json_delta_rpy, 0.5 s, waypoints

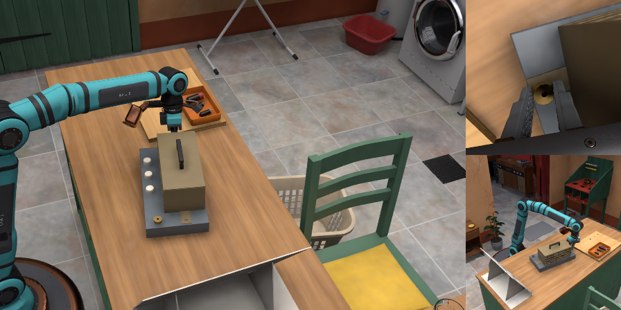R 728 -23 69, -12 -23 -97, -45 -85 26, 24. Base. Camera -6 -1229 1312, 47 57 -67, 80 -60 5

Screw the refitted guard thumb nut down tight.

{"arm": {"position": {"x": 0.1, "y": -0.2, "z": -0.3}, "rotation": {"roll": -0.4, "pitch": -13.3, "yaw": -50.5}, "grip": 0.16}, "base": {"forward": 0.1, "left": 0.1, "turn_left": 0.0}}
